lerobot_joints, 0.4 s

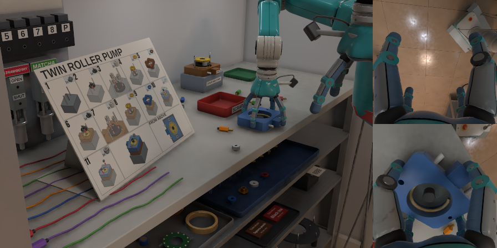R joints 94 77 -105 131 88 -63 28, 344 -286 23, 0 0 -100, 73 69 0, 119, tips 0 -66 124, 64 0 124, 0 66 124, -63 0 125. L joints 88 69 -50 105 -72 112 -30, 418 280 265, 0 0 -100, 0 -100 0, 126, tips 0 73 123, 73 0 123, 0 -73 123, -73 0 123. Torso joints 408. Base. Camera 808 845 484, -18 -91 -37, -98 19 1
{"right_j1.pos": 93.8, "right_j2.pos": 76.9, "right_j3.pos": -104.9, "right_j4.pos": 131.3, "right_j5.pos": 87.6, "right_j6.pos": -63.2, "right_j7.pos": 27.6, "right_grip.pos": 94, "right_thumb_x.pos": 0.0, "right_thumb_y.pos": -66.4, "right_thumb_z.pos": 123.9, "right_index_x.pos": 63.9, "right_index_y.pos": 0.0, "right_index_z.pos": 124.5, "right_middle_x.pos": 0.0, "right_middle_y.pos": 65.7, "right_middle_z.pos": 124.4, "right_ring_x.pos": -63.4, "right_ring_y.pos": 0.0, "right_ring_z.pos": 124.6, "left_j1.pos": 87.6, "left_j2.pos": 69.0, "left_j3.pos": -49.6, "left_j4.pos": 104.6, "left_j5.pos": -71.8, "left_j6.pos": 111.8, "left_j7.pos": -29.8, "left_grip.pos": 100, "left_thumb_x.pos": 0.0, "left_thumb_y.pos": 72.7, "left_thumb_z.pos": 123.1, "left_index_x.pos": 72.8, "left_index_y.pos": 0.0, "left_index_z.pos": 123.1, "left_middle_x.pos": 0.0, "left_middle_y.pos": -72.8, "left_middle_z.pos": 123.1, "left_ring_x.pos": -72.8, "left_ring_y.pos": 0.0, "left_ring_z.pos": 123.1, "t1.pos": 408.4, "forward.pos": 0.0, "left.pos": 0.0, "turn_left.pos": 0.0}

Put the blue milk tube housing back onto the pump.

{"right_j1.pos": 97.9, "right_j2.pos": 80.7, "right_j3.pos": -102.1, "right_j4.pos": 132.0, "right_j5.pos": 94.1, "right_j6.pos": -67.4, "right_j7.pos": 23.8, "right_grip.pos": 82, "right_thumb_x.pos": 0.0, "right_thumb_y.pos": -41.1, "right_thumb_z.pos": 127.0, "right_index_x.pos": 26.5, "right_index_y.pos": 0.0, "right_index_z.pos": 125.3, "right_middle_x.pos": 0.0, "right_middle_y.pos": 25.9, "right_middle_z.pos": 126.1, "right_ring_x.pos": -26.9, "right_ring_y.pos": 0.0, "right_ring_z.pos": 125.5, "left_j1.pos": 87.7, "left_j2.pos": 69.0, "left_j3.pos": -49.6, "left_j4.pos": 104.7, "left_j5.pos": -71.8, "left_j6.pos": 111.8, "left_j7.pos": -29.8, "left_grip.pos": 100, "left_thumb_x.pos": 0.0, "left_thumb_y.pos": 72.7, "left_thumb_z.pos": 123.1, "left_index_x.pos": 72.8, "left_index_y.pos": 0.0, "left_index_z.pos": 123.1, "left_middle_x.pos": 0.0, "left_middle_y.pos": -72.8, "left_middle_z.pos": 123.1, "left_ring_x.pos": -72.8, "left_ring_y.pos": 0.0, "left_ring_z.pos": 123.1, "t1.pos": 408.5, "forward.pos": 0.0, "left.pos": 0.0, "turn_left.pos": 0.0}
